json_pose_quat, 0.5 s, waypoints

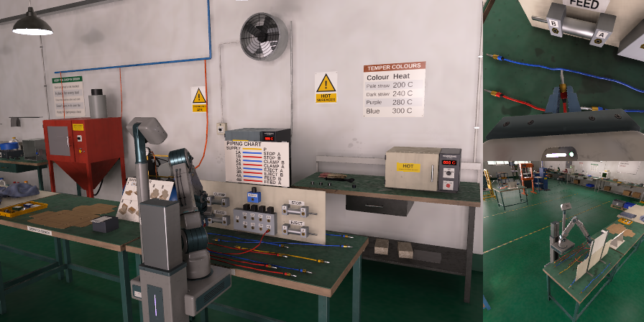R 515 260 909, 46 19 -87, 37 -93 0, 14. Base. Camera -1316 -1062 1625, 85 50 -16, 50 -87 -3
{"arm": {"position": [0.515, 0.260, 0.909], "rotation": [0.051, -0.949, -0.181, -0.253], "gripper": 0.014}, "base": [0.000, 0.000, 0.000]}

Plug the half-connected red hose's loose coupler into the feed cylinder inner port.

{"arm": {"position": [0.590, 0.221, 0.887], "rotation": [-0.003, -0.966, 0.012, -0.257], "gripper": 0.000}}
